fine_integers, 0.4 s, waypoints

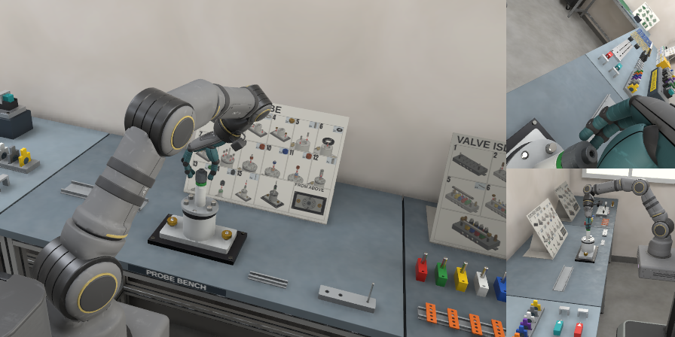R 491 -35 1042, 1 -1 -100, -6 100 -1, 33, tips 13 17 104, 20 63 106, 5 62 106. Base. Camera -407 -352 1592, 86 19 -48, 26 -96 9
49118,-3485,104233,-881,31307,-98,3302,1301,1672,10448,1999,6253,10573,499,6215,10557,0,0,0

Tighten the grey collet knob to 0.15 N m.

49040,-3665,104141,-10949,29432,-86,3317,1311,1650,10449,1970,6294,10591,500,6201,10555,-51,-22,-1
